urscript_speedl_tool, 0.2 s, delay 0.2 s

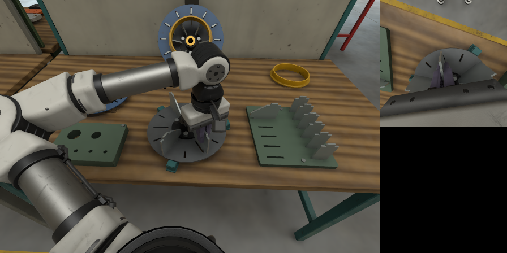R 36 409 336, 0 100 0, -88 0 -47, 5. Base. Camera 498, 0 73 68, 100 0 0

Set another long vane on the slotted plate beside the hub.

speedl(in_tool([0.000, 0.000, 0.000, 0.00, 0.00, 0.00]), a=5)
rq_move(255)
set_base([0.000, 0.000, 0.00])
